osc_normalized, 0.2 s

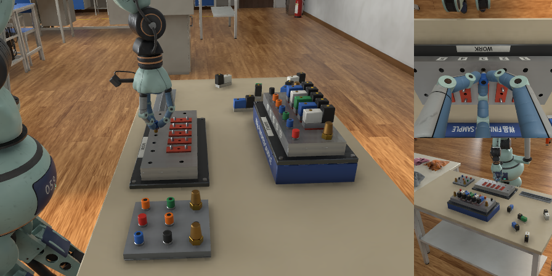R 319 88 902, 0 0 -100, 55 83 0, 10, tips 0 -13 146, 12 7 146, -10 6 145. Base. Camera 381 -812 1294, 7 89 -44, 100 -9 -2

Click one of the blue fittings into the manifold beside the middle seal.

[-0.001, 0.000, -0.019, 0.000, 0.000, 0.000, 1.00, 0.000, 0.000, 0.000, 0.000, 0.000, 0.000, 0.000, 0.000, 0.000, 0.000, 0.000, 0.000]
